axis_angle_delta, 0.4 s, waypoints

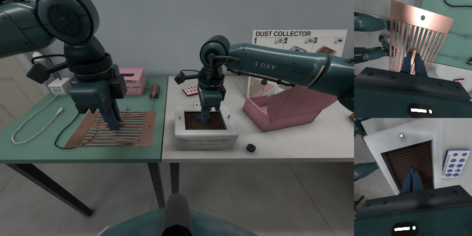R 468 -91 80, 0 0 -100, 100 1 0, 5. L 360 149 161, 0 0 -100, 100 1 0, 11. Base. Head 0 42. Camera 113 0 398, 74 0 -67, 0 -100 0

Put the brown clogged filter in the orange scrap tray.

right position: 0.0 0.0 1.1; rotation: -0.70 0.71 0.02 0.1; gripper: 0.0
left position: 0.0 0.0 0.1; rotation: -0.94 0.14 0.32 0.1; gripper: 0.0
base: 0.0 0.0 0.0
head: 0.1 0.0
